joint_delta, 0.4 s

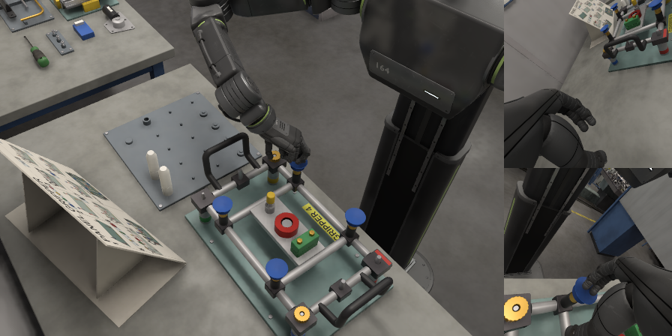R joints 72 56 -87 120 111 -70 -72, 337 -128 164, -1 1 -100, -61 79 1, 48, tips 13 8 105, 20 69 105, 5 69 105, -9 33 55, -18 33 50. L joints 118 91 -122 82 124 -69 -66, 433 508 235, 0 0 -100, -64 77 0, 32, tips 12 -17 104, 20 -61 106, 5 -62 105, -8 -34 55, -18 -33 50. Torso joints 831. Base. Camera 891 315 943, -47 -46 -76, -71 70 1

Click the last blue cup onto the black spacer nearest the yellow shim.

R492494492492483506497503t500500500i500503501m500503501r500500499l500500499 L499495499496502500500500 T499 B500500500
